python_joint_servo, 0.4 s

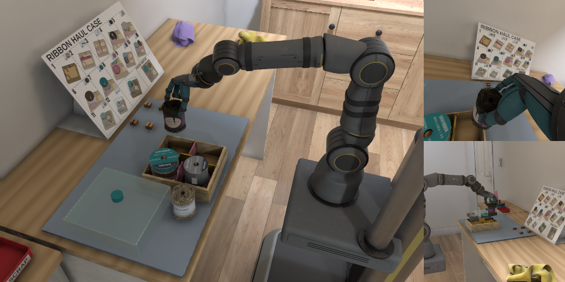R joints -5 -4 7 102 -19 41 66, 521 80 175, 25 34 -91, 81 -58 0, 36, tips 12 7 104, 13 74 106, 5 38 53. Torso joints 386. Base. Camera 180 770 749, 24 -70 -67, -95 -32 0
arm.servo_j([-0.081, -0.064, 0.123, 1.779, -0.328, 0.718, 1.143])
arm.gripper.move(0.036)
arm.move_thumb(0.012, 0.007, 0.104)
arm.move_index(0.013, 0.074, 0.106)
arm.move_middle(0.005, 0.038, 0.053)
torso.move(0.386)
base.move(0.000, 0.000, 0.000)

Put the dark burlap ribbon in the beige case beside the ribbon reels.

arm.servo_j([-0.111, -0.090, 0.166, 1.820, -0.364, 0.715, 1.208])
arm.gripper.move(0.021)
arm.move_thumb(0.013, 0.024, 0.103)
arm.move_index(0.014, 0.056, 0.105)
arm.move_middle(0.005, 0.037, 0.053)
